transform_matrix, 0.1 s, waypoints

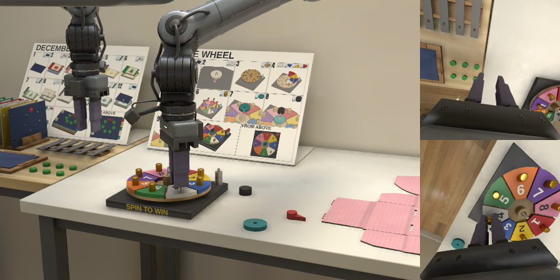R 218 -50 65, 0 0 -100, 72 70 0, 13. L 379 270 112, 0 0 -100, -2 -100 0, 29. Base. Camera -765 -542 421, 89 39 -24, 40 -92 -1
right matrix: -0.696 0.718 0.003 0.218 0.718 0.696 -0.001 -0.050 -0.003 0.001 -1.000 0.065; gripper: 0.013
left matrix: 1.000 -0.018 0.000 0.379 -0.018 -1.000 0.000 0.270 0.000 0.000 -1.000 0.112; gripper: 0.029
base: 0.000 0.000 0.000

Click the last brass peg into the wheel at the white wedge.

right matrix: -0.690 0.724 0.001 0.218 0.724 0.690 -0.002 -0.051 -0.002 0.000 -1.000 0.057; gripper: 0.000
left matrix: 1.000 -0.008 -0.001 0.378 -0.008 -1.000 0.002 0.270 -0.001 -0.002 -1.000 0.112
base: 0.001 0.000 0.000
